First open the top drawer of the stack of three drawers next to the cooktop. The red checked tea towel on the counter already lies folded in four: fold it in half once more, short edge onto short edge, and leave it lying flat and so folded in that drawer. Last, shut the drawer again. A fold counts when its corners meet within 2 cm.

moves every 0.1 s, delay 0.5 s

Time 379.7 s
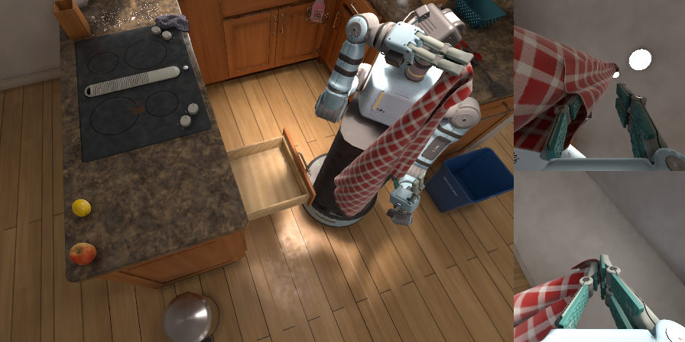C564 R602606362567482428448419471002e557674390 L618705343472408529560460430055e663767379

L493500493
L495500496
hold
hold
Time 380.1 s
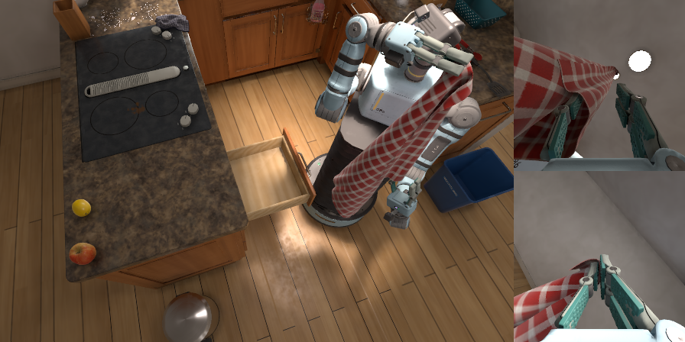C564 R602606362567482428448419471002e557674390 L615705340472408528560460430055e660765376

hold
hold
hold
hold
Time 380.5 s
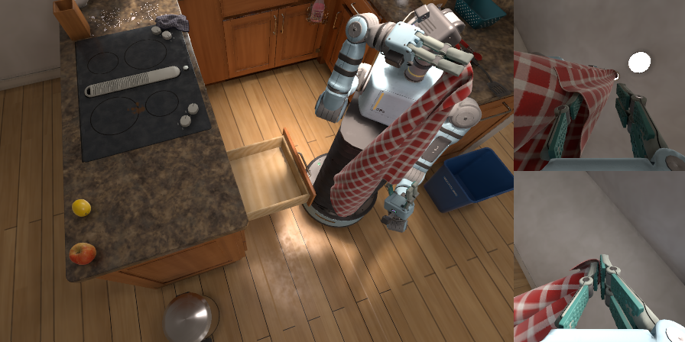C564 R602606362567482428448419471002e557674390 L613705337472408528560460430055e658763373

hold
hold
hold
hold
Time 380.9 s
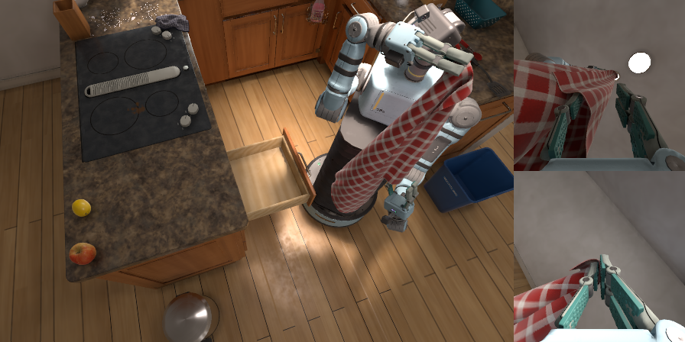C564 R602606362567482428448419471002e557674390 L613705338472408528560460430055e658763373

hold
hold
hold
hold
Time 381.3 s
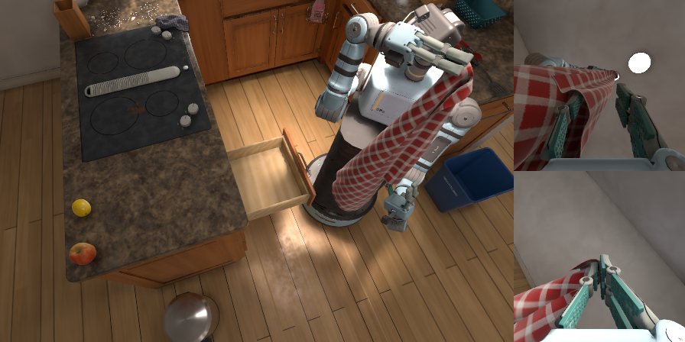C564 R602606362567482428448419471002e557674390 L613705338472408528560460430055e658763373

hold
hold
hold
hold
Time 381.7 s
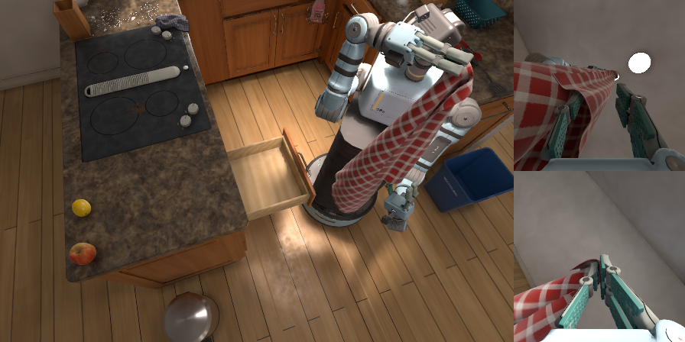C564 R602606362567482428448419471002e557674390 L613705338472408528560460430055e658763373

hold
hold
hold
hold
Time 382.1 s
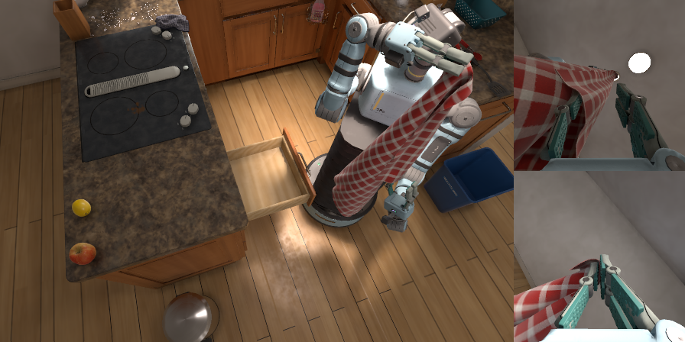C564 R602606362567482428448419471002e557674390 L613705338472408528560460430055e658763373

hold
hold
hold
hold
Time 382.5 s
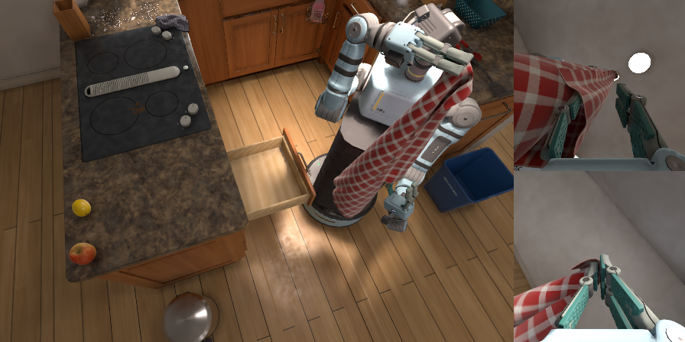C564 R602606362567482428448419471002e557674390 L613705338472408528560460430055e658763373

hold
hold
hold
hold
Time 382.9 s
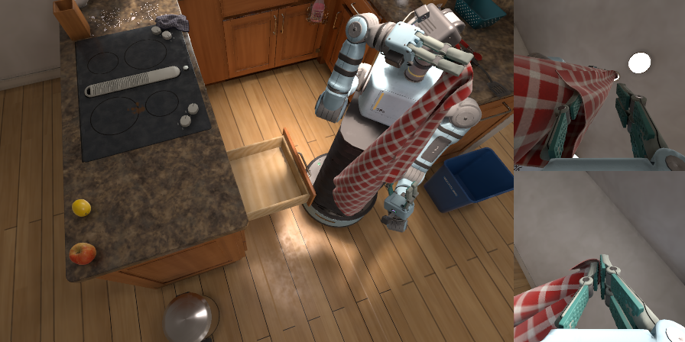C564 R602606362567482428448419471002e557674390 L613705338472408528560460430055e658763373

hold
hold
hold
hold
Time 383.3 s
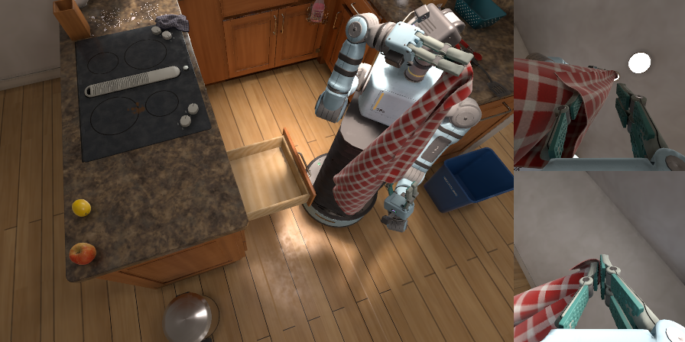C564 R602606362567482428448419471002e557674390 L613705338472408528560460430055e658763373

hold
hold
hold
hold
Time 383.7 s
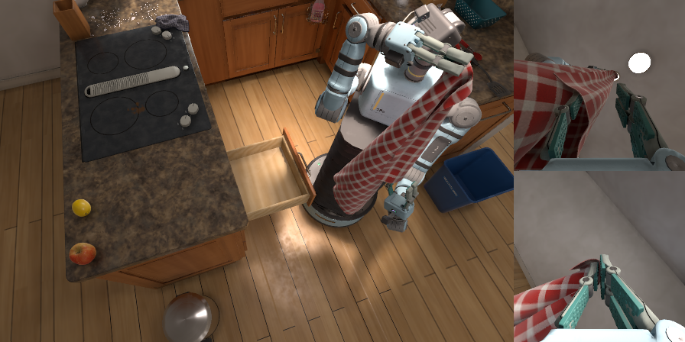C564 R602606362567482428448419471002e557674390 L613705338472408528560460430055e658763373

hold
hold
hold
hold
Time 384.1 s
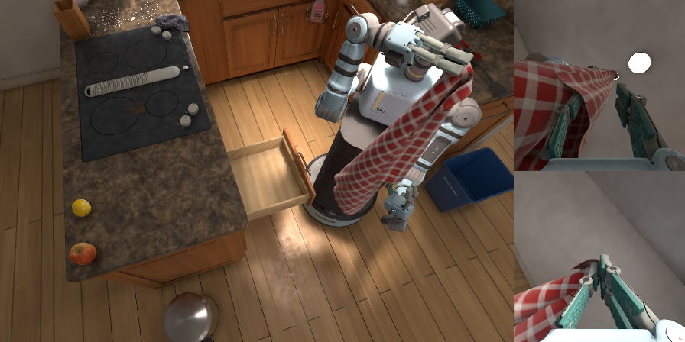C564 R602606362567482428448419471002e557674390 L613705338472408528560460430055e658763373

L500499496
L500498491
L500497489
L499497489
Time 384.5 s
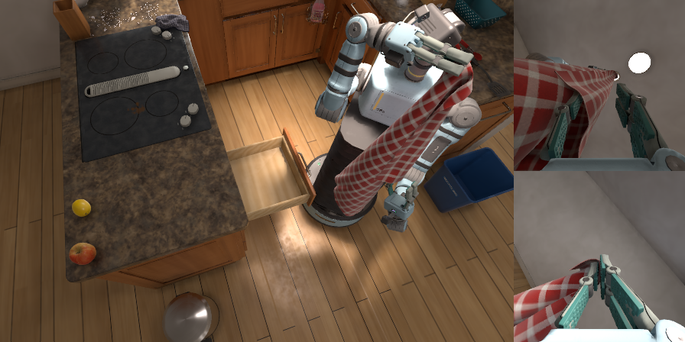C564 R602606362567482428448419471002e557674390 L613705338472408528560460430055e658763373

L499497490
L499497490
L498497490
L497497490
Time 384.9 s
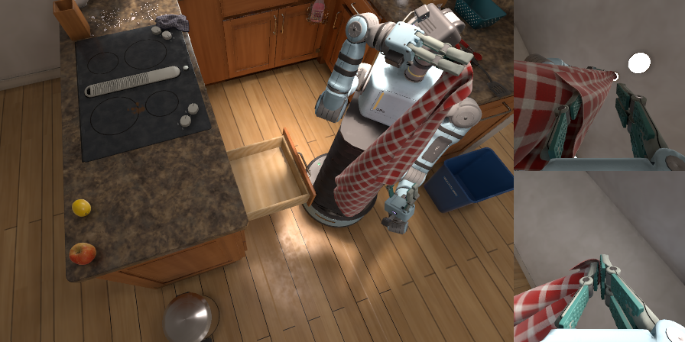C564 R602606362567482428448419471002e557674390 L612704335472408529560460431055e658762370

L497497490
L496498490
L496497490
L496497491
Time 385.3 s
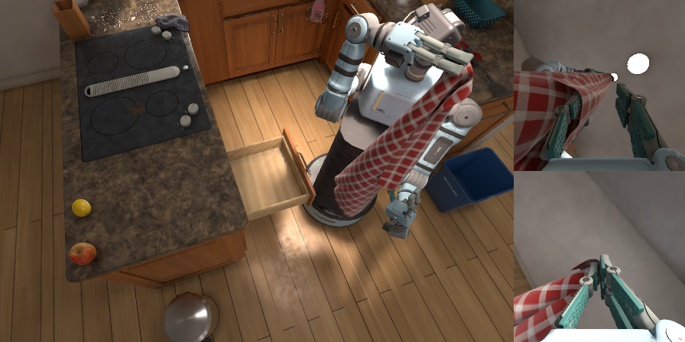C564 R602606362567482428448419471002e557674390 L612703331472408529560460431055e658760367

L497498495
hold
L500500500
hold
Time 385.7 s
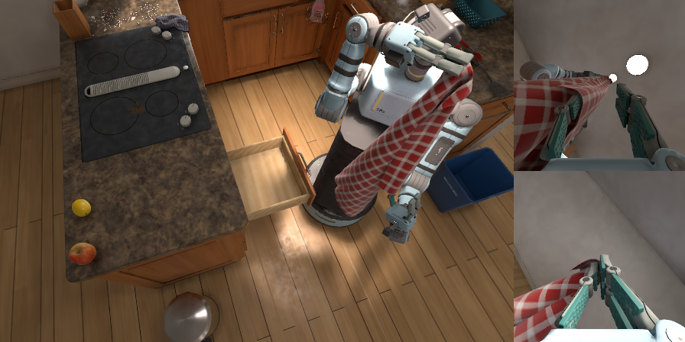C564 R602606362567482428448419471002e557674390 L610702326472408529560460430055e656756363

hold
hold
hold
hold
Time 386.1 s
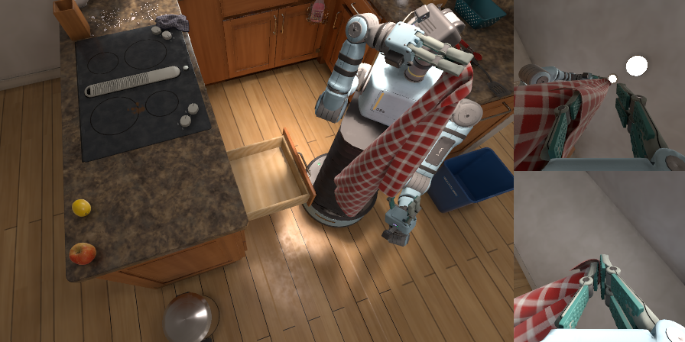C564 R602606362567482428448419471002e557674390 L609702324472408528560460430055e655754360

hold
hold
hold
hold
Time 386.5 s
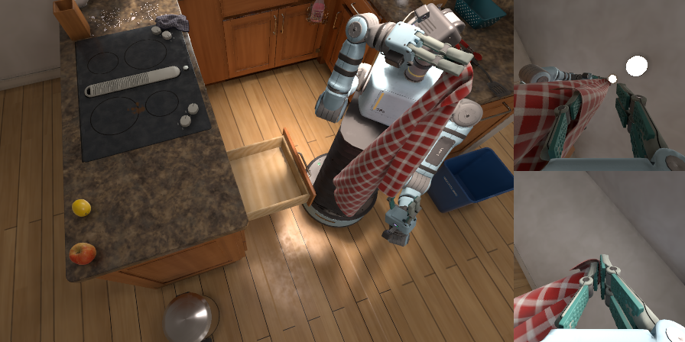C564 R602606362567482428448419471002e557674390 L610702324472408528560460430055e655754360

hold
hold
hold
hold
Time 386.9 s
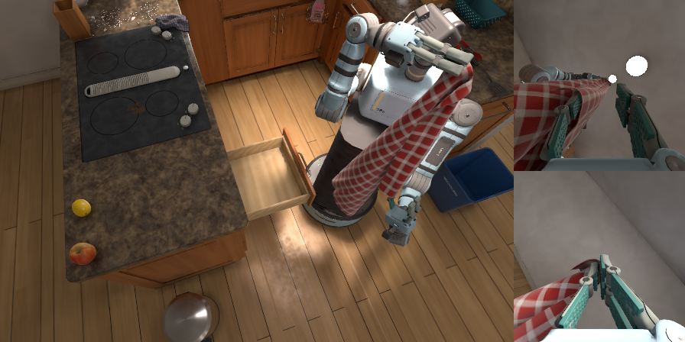C564 R602606362567482428448419471002e557674390 L610702324472408528560460430055e655754360

hold
hold
hold
hold
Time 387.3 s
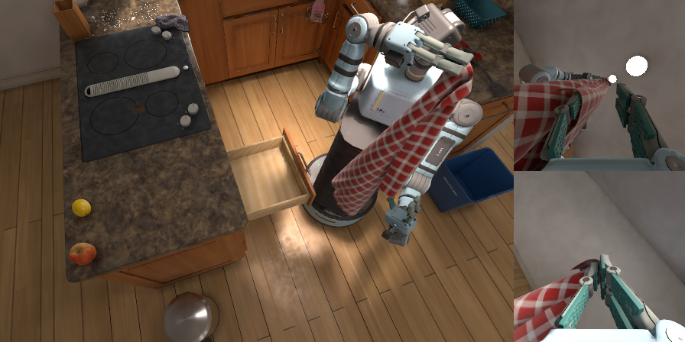C564 R602606362567482428448419471002e557674390 L610702324472408528560460430055e655754360

hold
hold
hold
hold
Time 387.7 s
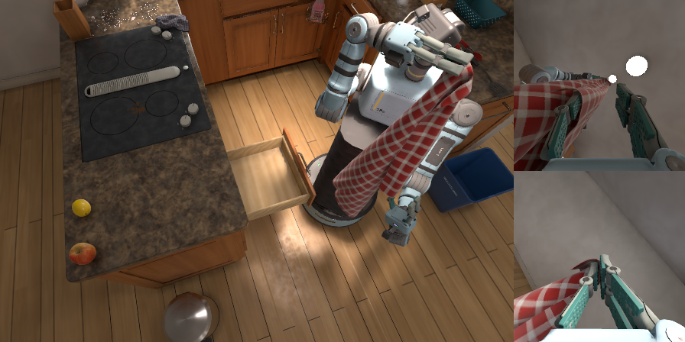C564 R602606362567482428448419471002e557674390 L610702324472408528560460430055e655754360

hold
hold
hold
hold
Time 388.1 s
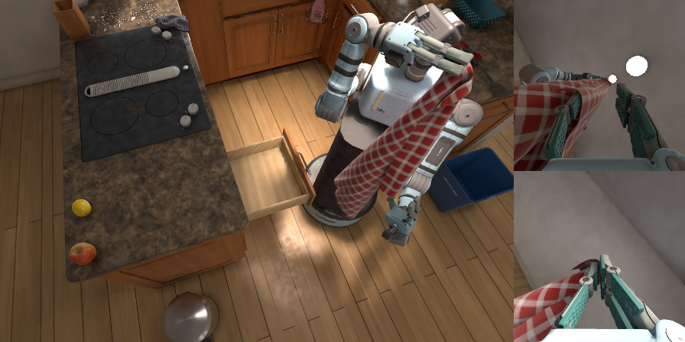C564 R602606362567482428448419471002e557674390 L610702324472408528560460430055e655754360

hold
hold
hold
hold
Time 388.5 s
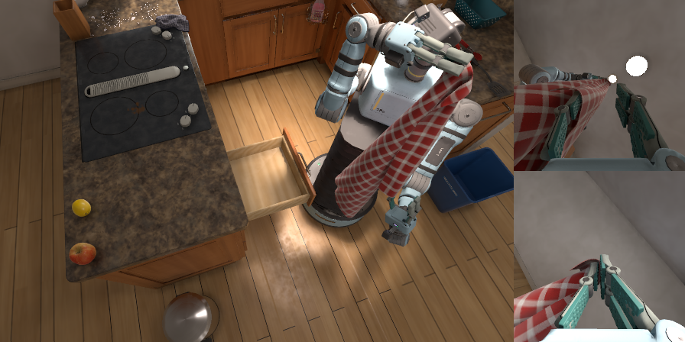C564 R602606362567482428448419471002e557674390 L610702324472408528560460430055e655754360

hold
hold
hold
hold
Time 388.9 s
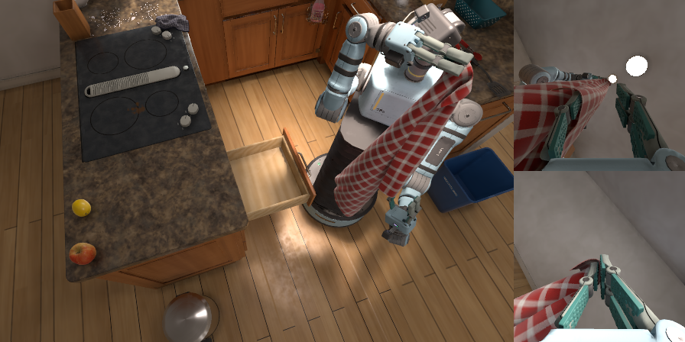C564 R602606362567482428448419471002e557674390 L610702324472408528560460430055e655754360

hold
hold
L503499496
L505498492
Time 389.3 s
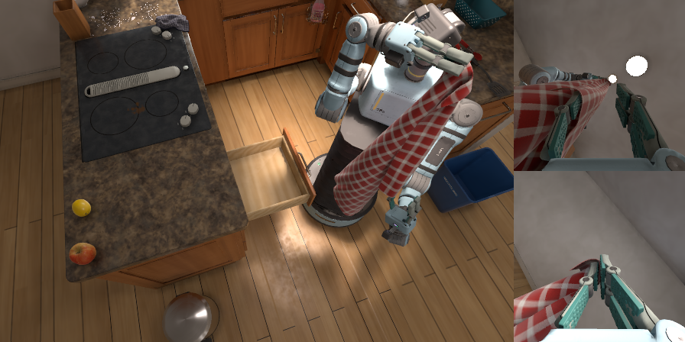C564 R602606362567482428448419471002e557674390 L610702324472408528560460430055e655754360

L506496491
L506495491
L506496490
L506496490
L506496491
L506496492
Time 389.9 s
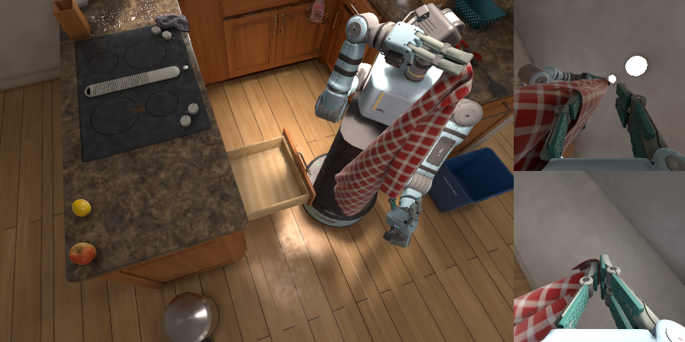C564 R602606362567482428448419471002e557674390 L611702323472408528560460430055e656753359

L506496492
L507496492
L507497492
L506497493
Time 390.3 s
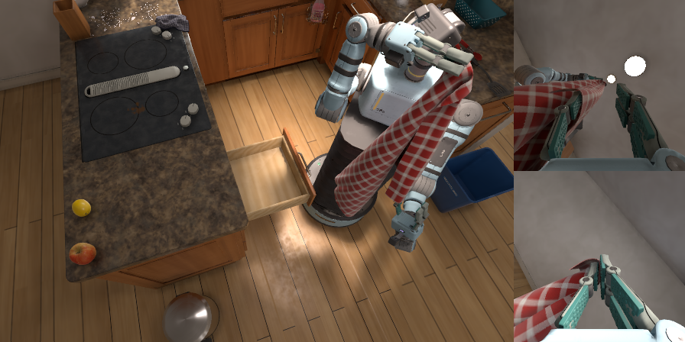C564 R602606362567482428448419471002e557674390 L614700318472408529560460431055e657749355

L504498496
hold
hold
hold
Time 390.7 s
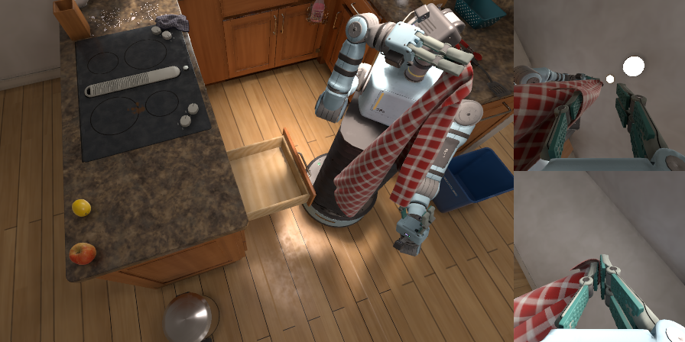C564 R602606362567482428448419471002e557674390 L616698315472408528560460431055e659748352

hold
hold
hold
hold
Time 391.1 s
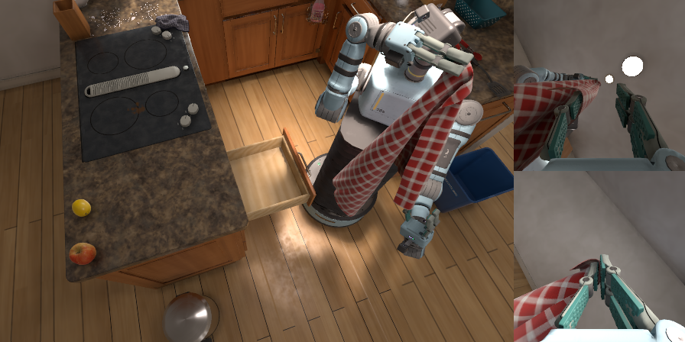C564 R602606362567482428448419471002e557674390 L618698313472408528560460431055e659746351

hold
hold
hold
L498500503500500500460
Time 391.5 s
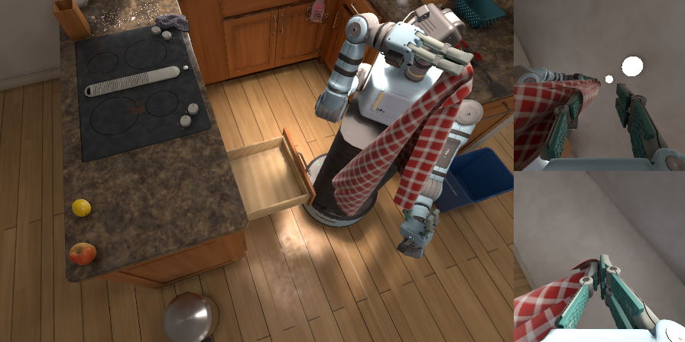C564 R602606362567482428448419471002e557674390 L618698313472408528560460430055e659747351

L497500505500500500460
L496501506500500500460
L495502506500500500460
L494502506500500500475
L494502505
L495502505
L497502505
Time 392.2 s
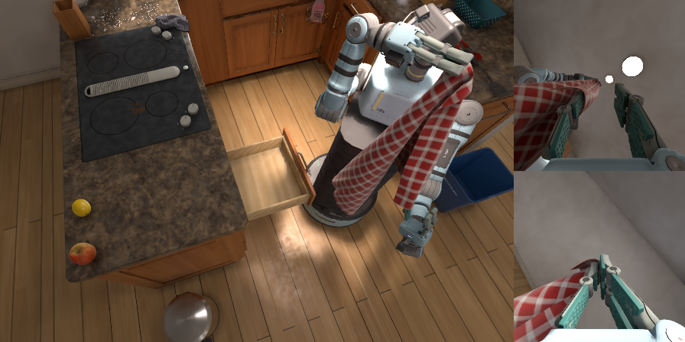C564 R602606362567482428448419471002e557674390 L617698314472408528560461430043e659747352

L498500504
hold
hold
hold
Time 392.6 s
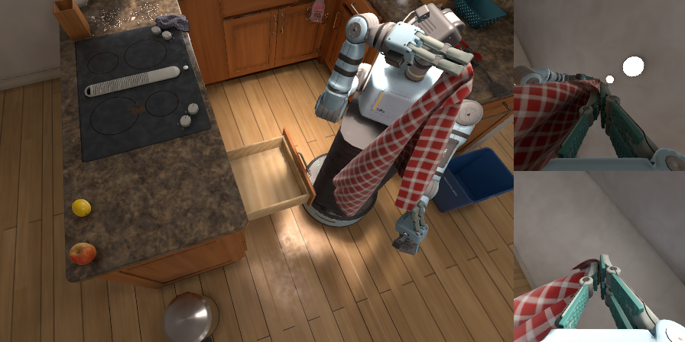C564 R602606362567482428448419471002e557674390 L615698316472408528560461430002e658749354

hold
hold
hold
hold
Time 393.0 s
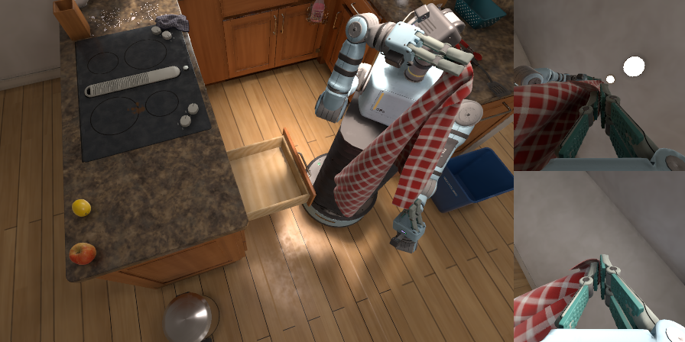C564 R602606362567482428448419471002e557674390 L613699318472408528560461430002e657750355

hold
hold
hold
hold
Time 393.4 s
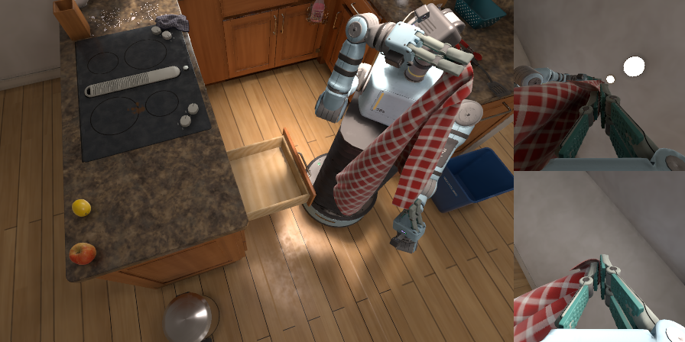C564 R602606362567482428448419471002e557674390 L614699318472408528560461430002e657750355

hold
hold
hold
hold
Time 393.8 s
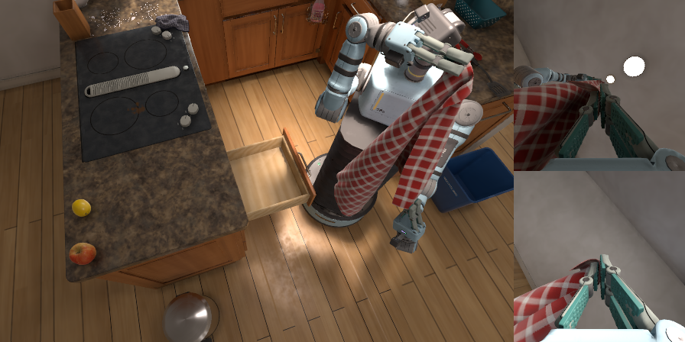C564 R602606362567482428448419471002e557674390 L614699318472408528560460430002e657750355

hold
hold
hold
hold
hold
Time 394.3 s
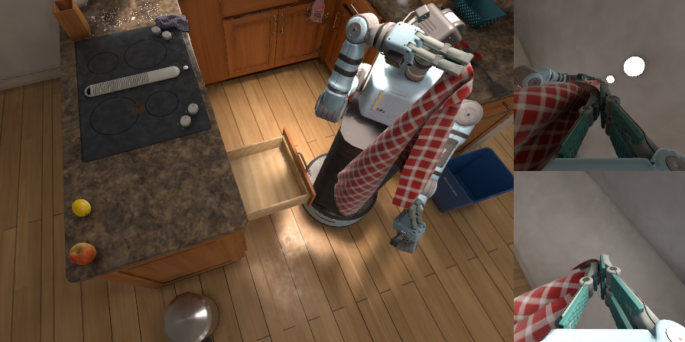C564 R602606362567482428448419471002e557674390 L614699318472408528560460430002e657750355

hold
hold
hold
hold
hold
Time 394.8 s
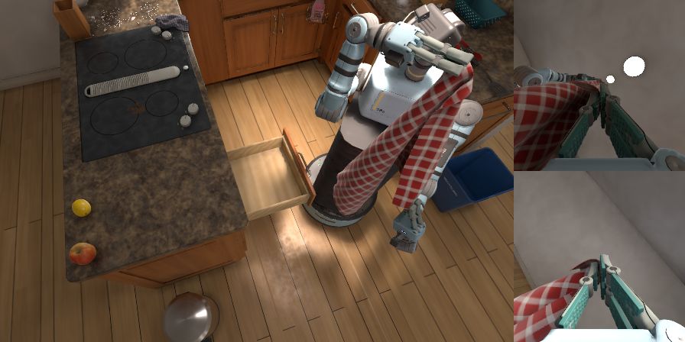C564 R602606362567482428448419471002e557674390 L614699318472408528560460430002e657750355

hold
hold
hold
hold
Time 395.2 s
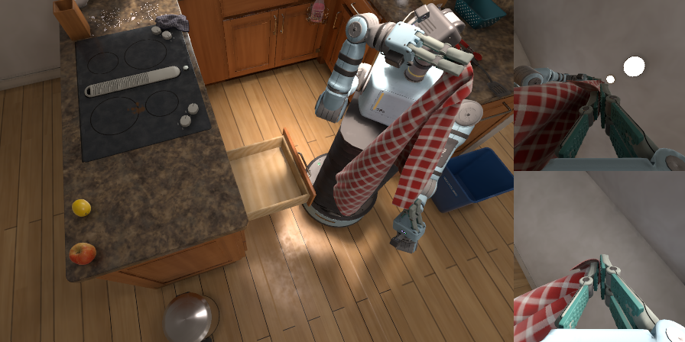C564 R602606362567482428448419471002e557674390 L614699318472408528560460430002e657750355

hold
hold
hold
hold
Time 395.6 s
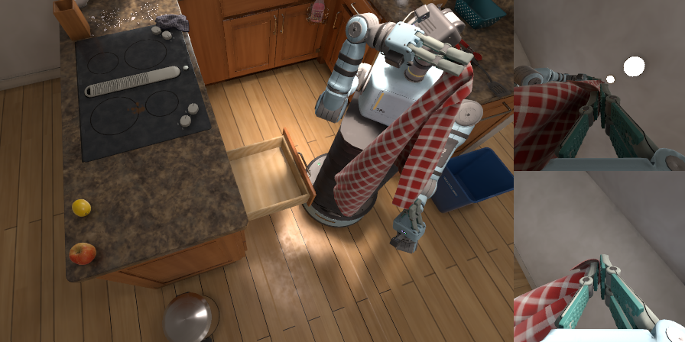C564 R602606362567482428448419471002e557674390 L614699318472408528560460430002e657750355

hold
hold
hold
hold
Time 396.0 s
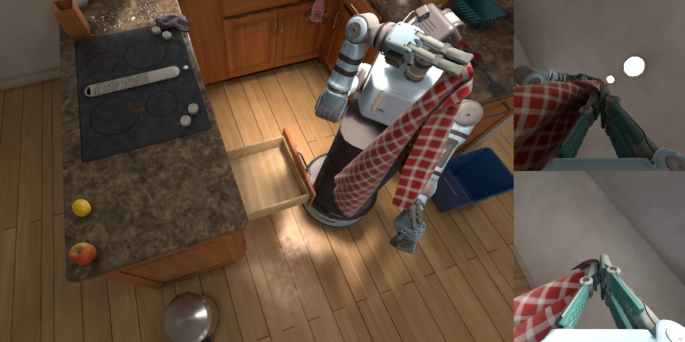C564 R602606362567482428448419471002e557674390 L614699318472408528560460430002e657750355

hold
hold
hold
hold
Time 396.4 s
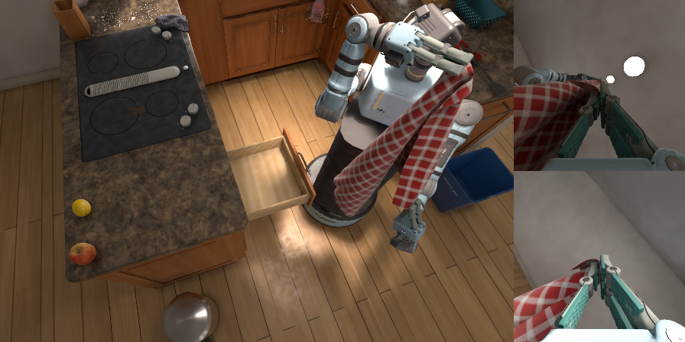C564 R602606362567482428448419471002e557674390 L614699318472408528560460430002e657750355

hold
hold
hold
hold
